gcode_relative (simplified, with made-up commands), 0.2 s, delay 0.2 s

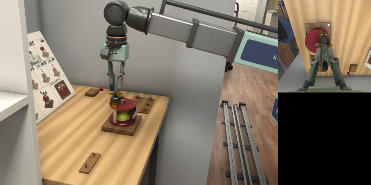R 710 -15 154, 0 0 -100, 99 -14 0, 13. Base. Camera 557 847 466, 8 -93 -36, -99 -10 4

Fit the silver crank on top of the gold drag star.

G91 G1 X0.0 Y0.2 Z-4.6 A0.0 B0.0 C0.0 S9.1
